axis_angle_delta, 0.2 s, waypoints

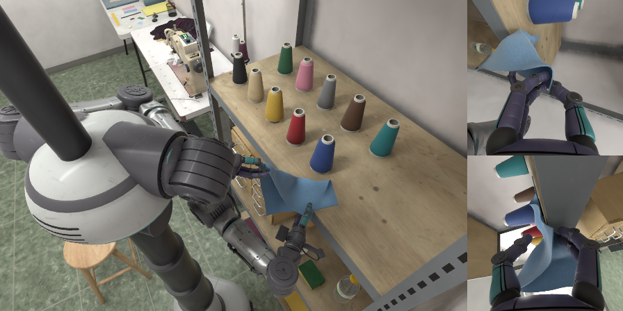R 141 -357 7, 98 -15 -10, -7 19 -98, 30, tips 0 -21 96, 8 20 96, -8 20 97. L 159 -249 111, 24 -89 -38, 10 -37 93, 0, tips 0 4 97, 8 -1 96, -8 0 98. Camera -204 -333 613, 59 25 -77, 30 -95 -8

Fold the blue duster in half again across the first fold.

right position: 0.0 0.0 0.0; gripper: 2.2; thumb: 0.0 0.5 0.0; index: 0.0 -0.4 0.0; middle: 0.0 -0.5 0.0
left position: 0.0 0.0 0.0; rotation: 0.99 0.12 -0.02 0.1; thumb: 0.0 -3.2 -3.3; index: 0.0 2.5 -2.0; middle: 0.0 2.8 -2.4
